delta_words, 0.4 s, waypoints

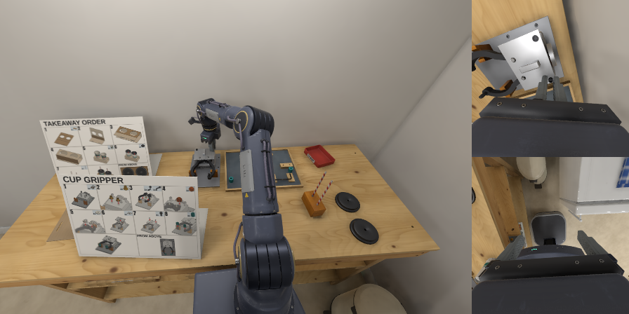R 406 432 -90, 0 100 0, 11 0 -99, 110. L -116 603 668, 0 100 1, 35 -1 94, 11. Base. Head 84 45. Camera 686, 0 71 71, 100 0 0

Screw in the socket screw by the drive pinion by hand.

R right 0 tipaway 0 L right 1 tipaway 0 close 3 B500500500
